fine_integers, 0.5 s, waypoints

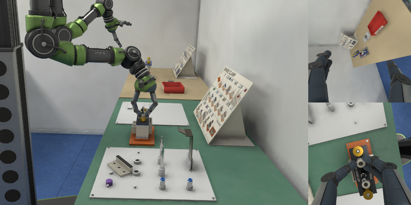R 426 -232 915, -10 -25 -96, -92 39 -1, 13, tips 0 -15 145, 12 15 147, -12 16 146. L 468 491 1189, 71 50 -50, -41 -28 -87, 126, tips 0 75 145, 12 -74 147, -12 -74 147. Base. Camera 160 -1295 1282, 27 92 -28, 96 -27 4
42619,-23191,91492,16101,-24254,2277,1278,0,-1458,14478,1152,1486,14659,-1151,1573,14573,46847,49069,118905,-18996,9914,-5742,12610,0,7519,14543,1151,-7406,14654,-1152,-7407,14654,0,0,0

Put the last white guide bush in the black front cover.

42634,-23317,91275,16622,-24963,1143,0,0,-800,14166,1152,885,14399,-1151,1022,14353,46893,49056,118891,-18984,9913,-5739,12610,0,7519,14542,1151,-7410,14652,-1152,-7410,14652,21,-4,-1
